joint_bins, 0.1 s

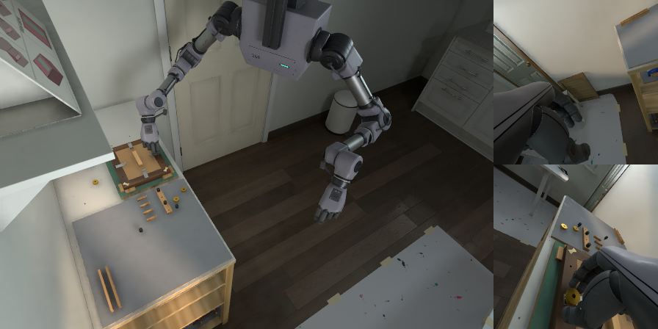R joints -18 42 97 70 -49 -52, 354 -418 64, 2 1 -100, 74 68 2, 29, tips 15 25 124, 22 69 125, 5 69 126, -11 40 64, -27 38 58. L joints -20 42 122 25 -59 24, 402 401 202, 1 -1 -100, -100 1 -1, 34, tips 15 -23 124, 23 -71 125, 5 -71 125, -11 -40 66, -27 -38 60. Torso joints 709. Base. Camera 1126 388 1142, -63 -26 -73, -46 88 8

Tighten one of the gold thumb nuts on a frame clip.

145 123 112 131 93 89 76 128 128 128 128 128 128 128 128 128 128 128 128 128 128 128 128 128 128 128 128 128 90 128 128 128 128 128 128 128 128 128 128 128 128 128 128 128 128 128 128 128
